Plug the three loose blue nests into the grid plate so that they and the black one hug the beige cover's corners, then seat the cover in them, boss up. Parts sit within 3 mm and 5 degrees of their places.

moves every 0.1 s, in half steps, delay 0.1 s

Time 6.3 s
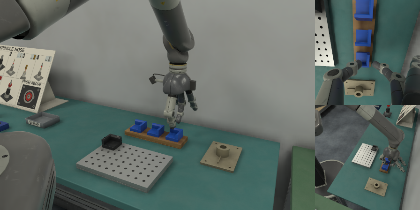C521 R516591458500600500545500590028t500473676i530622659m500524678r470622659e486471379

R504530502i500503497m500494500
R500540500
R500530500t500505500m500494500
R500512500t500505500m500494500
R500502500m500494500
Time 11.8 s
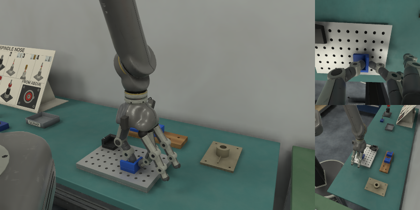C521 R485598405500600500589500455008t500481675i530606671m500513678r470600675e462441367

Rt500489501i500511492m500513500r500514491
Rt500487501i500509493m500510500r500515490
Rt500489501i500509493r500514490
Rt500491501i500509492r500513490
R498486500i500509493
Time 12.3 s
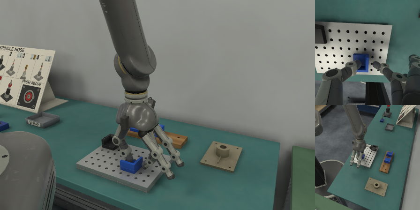C521 R485598405500600500589500455032t500469676i530617664m500525678r470616664e462441367

R498468500r500506495
R506452520t500504500
R516448545t500507500i500501499r500502498e497486484
R525462574t500507500r500501499e507506507
R533486595t500505500e509530535
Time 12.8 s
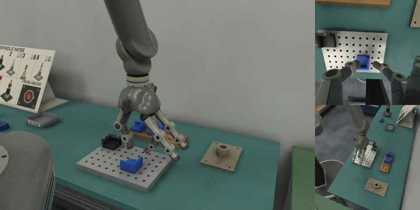C521 R487588412501600500589500455032t500469676i530624657m500525678r470624657e460437363

R534498607
R534500607
R534500607
R534500607
R533504601
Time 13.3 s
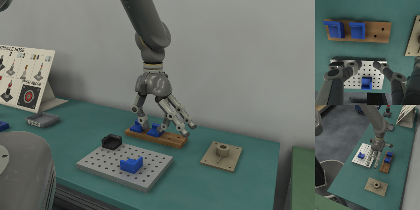C521 R497587441500600499589499455029t500473676i530625657m500525678r470624657e463450375

R531508592504498500500
R520512566
R509518535502500500500
R503516514
R502508504
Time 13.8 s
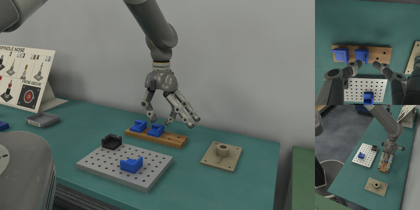C521 R502590459500600499589500455029t500473676i530625657m500525678r470624657e466465385

hold
hold
hold
R500512500
R500524500t500504500m500497500
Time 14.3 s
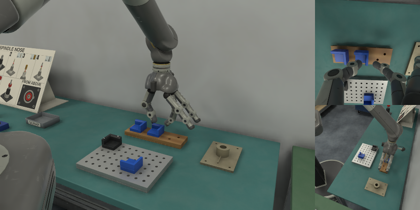C521 R502591459500600500589500455029t500473676i530625657m500525678r470624657e466466386

R500530500t500505500m500496500
R500530500t500505500
R500522500t500505500m500496500
R500514500t500505500m500496500
Rt500505500m500496500
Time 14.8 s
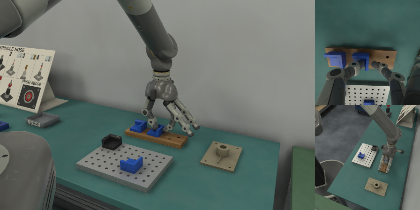C521 R502598460500600500589500455019t500478676i530625657m500521678r470624657e467470388

Rt500505500m500496500
Rt500505500m500496500
Rt500505500m500496500
Rt500500499m500496500
Rt500499500m500496501
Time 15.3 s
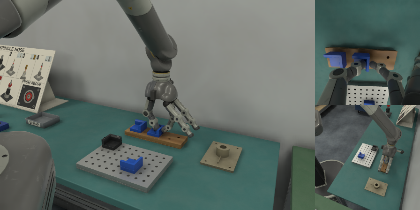C521 R502598460500600500589500455008t500484676i530625657m500515678r470624657e467470388

Rt500502500m500499500
Rt500513495i500496503m500485493r500497503
Rt500524489i500493506m500471483r500493506
Rt500530484i500493506m500461475
R502498498t500528485i500492506r500492506
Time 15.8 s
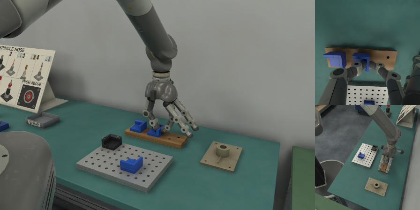C521 R502598460500600500589500455003t500485675i530620660m500512677r470621661e467471388

R502486498i500492506r500492506
R502470498i500492506r500492506
R501446494i500492505r500492505
R498432482i500492505r500492505
R487446451i500492505r500492505e492434461
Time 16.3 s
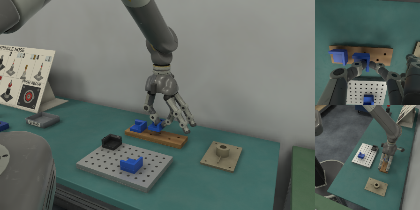C521 R502590458500600500589500455003t500486675i530609669m500512677r470609669e466466386

R479470420i500492505m500461476r500492505
R475486404i500492504r500493504
R477494400
R477502402
R477506408i500496501r500498501
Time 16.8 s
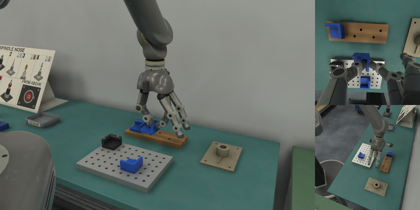C521 R497585435500600501589500455003t500486675i530598675m500512677r470599675e463448373

R484522431
R490538459
R494542482
R497534494
R500518498
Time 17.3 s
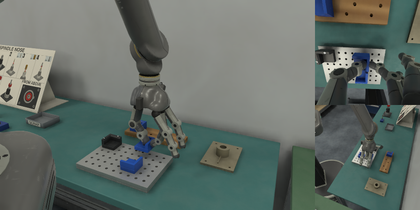C521 R493593422500600500589500455003t500486675i530594676m500512677r470598675e463444370

R500506500
hold
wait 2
R500500502
R498502502
R498506500
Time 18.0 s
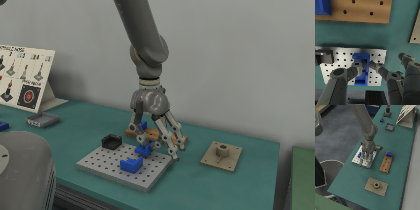C521 R493594422500600500589500455003t500486675i530594676m500512677r470598675e464446371

R498510500
R500512500
R500512500
R500512500
R500512500
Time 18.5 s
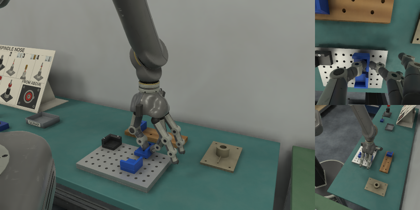C521 R493597422500600500589500455003t500486675i530594676m500512677r470598675e464447373

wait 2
R500502500
hold
Rt500514494m500478490
R500500500t500500501m500499500
R500498500t500498500m500501500
Rt500497500m500502500
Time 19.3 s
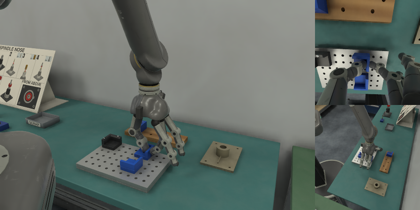C521 R493598422500600500589500455004t500486675i530594676m500513677r470598675e464448373

Rt500497499m500503499
Rt500492500i500509496m500508500r500508496
Rt500490500i500519490m500510500r500515491
Ri500518490m500508501r500520487
Ri500516490r500516488
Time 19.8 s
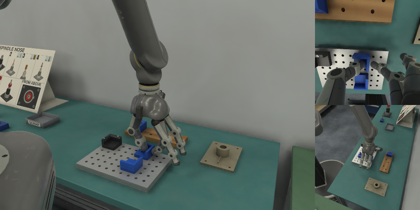C521 R493598422500600500589500455019t500478675i530602673m500521678r470604672e464448373

Ri500513491r500511491
R500494500i500511492r500508493
R500478500i500507494
R499460506i500503497
R496446522i500502498e490478481
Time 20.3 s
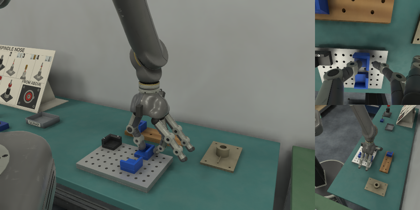C521 R493596422500600500589500455028t500473675i530623659m500525678r470623658e464447372

R492452547i500503497r500501499
R489476575
R485496594i500505496
R483502600
R485500598i500504496
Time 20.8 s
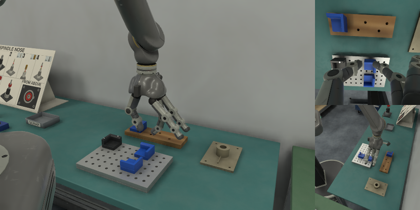C521 R490587438500600500589500455028t500473675i530621660m500525678r470624657e460448374

R485498598i500501499
R485502594
R485508582
R490514561
R495518535
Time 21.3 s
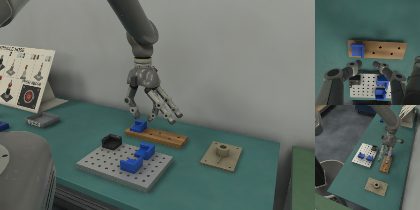C521 R486588463500600499589499455028t500473675i530625657m500525678r470624657e457464387

R499516512
R500508504
hold
hold
hold
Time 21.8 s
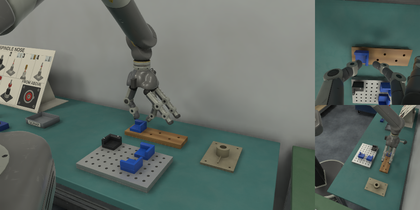C521 R485591468500600500589500455028t500473675i530625657m500525678r470624657e457469390

R500512498
R500526498t500503500m500496500
R500532500t500504500m500495500
R502528500m500495500e511516505
R500522498t500504501m500495500
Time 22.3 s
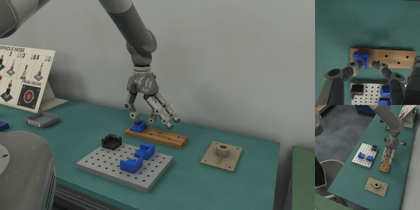C521 R485596468500600500589500455022t500475675i530625657m500521678r470624657e457471391

R500512500t500504501m500495500
Rt500504500m500495500
R500502500t500505500m500495500
Rt500506500m500495500
Rm500495500
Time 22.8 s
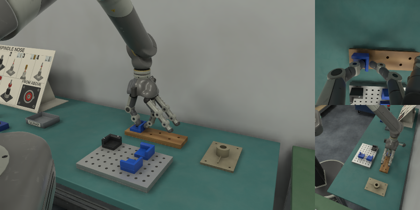C521 R485598468500600500589500455011t500481676i530625657m500515678r470625657e459473391

Rt500502500m500495500
Rt500505498i500499501m500492497r500499501
Rt500516493i500495504m500476488r500495505
Rt500526487i500493506m500463477r500493506
Rt500528485i500493506m500460474r500493506
Rt500528485i500492506m500459474r500492506
